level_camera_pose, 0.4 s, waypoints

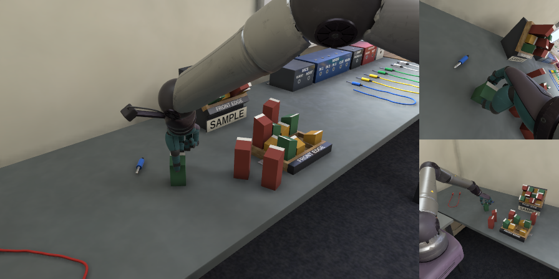R -79 440 724, 0 100 0, -5 0 100, 33, tips 15 23 124, 23 71 125, 6 72 124, -10 40 64, -21 40 58. Base. Camera 502, 0 46 89, 100 0 0
R480610431500600500495500600033t500500500i500500500m500500500r500500500l500500500 B500500500

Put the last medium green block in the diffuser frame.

R481602431500600500493500600018t501514497i499491498m500492498r500500495l501500497
